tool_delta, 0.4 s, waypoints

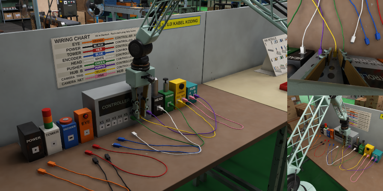R -29 618 1310, -3 100 4, -80 0 -61, 27. Base. Camera 1540, -1 37 93, 100 2 0

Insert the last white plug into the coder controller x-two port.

R503502484500500501496
